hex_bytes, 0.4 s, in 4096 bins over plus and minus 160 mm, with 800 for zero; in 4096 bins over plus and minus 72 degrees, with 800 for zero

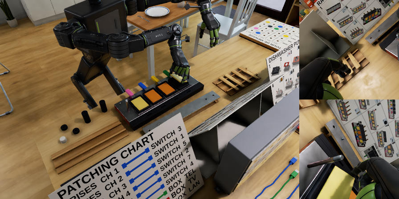R 105 681 827, -31 93 -22, 59 0 -81, 49, tips 15 4 125, 15 91 126, 6 45 63, -10 42 56, -22 42 51. L 283 593 1022, 0 100 0, -44 0 90, 88, tips 15 5 124, 24 -98 125, 6 -99 125, -10 -40 66, -21 -39 59. Base. Camera 767, -3 71 70, 100 5 0

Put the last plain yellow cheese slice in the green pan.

7F080880D800800800A4B800800800800800800800800800800800800800800800800800800800800800152800800800800800800800800800800800800800800800800800800
